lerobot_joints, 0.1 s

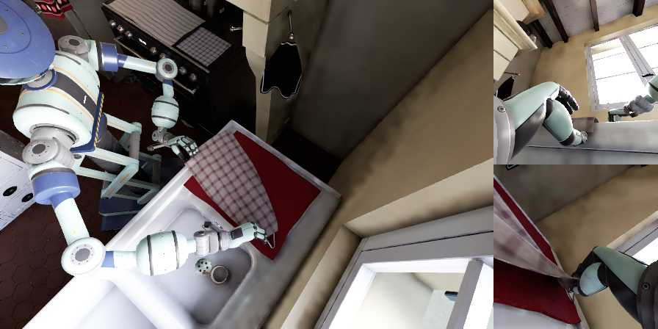R joints 85 70 -103 78 128 10 -57, 708 -519 959, 69 -20 -70, 72 33 61, 0, tips 16 40 125, 22 52 126, 3 49 125, -12 47 122. L joints 66 13 -118 105 -67 -79 149, 449 -157 928, 55 -82 -17, -44 -11 -89, 46, tips 15 -16 124, 21 -78 125, 4 -78 125, -13 -78 122. Torso joints 370. Camera 607 -625 1842, 8 41 -91, 99 -12 4
{"right_j1.pos": 84.8, "right_j2.pos": 69.9, "right_j3.pos": -103.0, "right_j4.pos": 78.3, "right_j5.pos": 127.8, "right_j6.pos": 9.6, "right_j7.pos": -56.7, "right_grip.pos": 0, "right_thumb_x.pos": 16.1, "right_thumb_y.pos": 39.6, "right_thumb_z.pos": 125.4, "right_index_x.pos": 21.6, "right_index_y.pos": 52.1, "right_index_z.pos": 126.2, "right_middle_x.pos": 3.3, "right_middle_y.pos": 49.0, "right_middle_z.pos": 124.6, "right_ring_x.pos": -12.3, "right_ring_y.pos": 47.2, "right_ring_z.pos": 121.9, "left_j1.pos": 65.9, "left_j2.pos": 12.9, "left_j3.pos": -118.3, "left_j4.pos": 105.1, "left_j5.pos": -66.5, "left_j6.pos": -79.0, "left_j7.pos": 148.5, "left_grip.pos": 48, "left_thumb_x.pos": 15.3, "left_thumb_y.pos": -16.5, "left_thumb_z.pos": 124.5, "left_index_x.pos": 20.7, "left_index_y.pos": -77.7, "left_index_z.pos": 125.2, "left_middle_x.pos": 3.8, "left_middle_y.pos": -77.7, "left_middle_z.pos": 125.2, "left_ring_x.pos": -12.6, "left_ring_y.pos": -77.7, "left_ring_z.pos": 121.8, "t1.pos": 369.6}

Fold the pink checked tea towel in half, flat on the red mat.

{"right_j1.pos": 84.8, "right_j2.pos": 69.9, "right_j3.pos": -102.9, "right_j4.pos": 78.2, "right_j5.pos": 127.7, "right_j6.pos": 9.6, "right_j7.pos": -56.6, "right_grip.pos": 0, "right_thumb_x.pos": 19.0, "right_thumb_y.pos": 74.6, "right_thumb_z.pos": 107.9, "right_index_x.pos": 18.5, "right_index_y.pos": 30.2, "right_index_z.pos": 115.5, "right_middle_x.pos": 4.4, "right_middle_y.pos": 41.7, "right_middle_z.pos": 120.5, "right_ring_x.pos": -12.4, "right_ring_y.pos": 47.2, "right_ring_z.pos": 121.9, "left_j1.pos": 66.1, "left_j2.pos": 13.0, "left_j3.pos": -118.2, "left_j4.pos": 105.4, "left_j5.pos": -66.2, "left_j6.pos": -78.9, "left_j7.pos": 148.3, "left_grip.pos": 45, "left_thumb_x.pos": 15.3, "left_thumb_y.pos": -19.5, "left_thumb_z.pos": 124.5, "left_index_x.pos": 20.7, "left_index_y.pos": -76.7, "left_index_z.pos": 125.2, "left_middle_x.pos": 3.8, "left_middle_y.pos": -75.7, "left_middle_z.pos": 125.2, "left_ring_x.pos": -12.6, "left_ring_y.pos": -75.7, "left_ring_z.pos": 121.8, "t1.pos": 369.6}
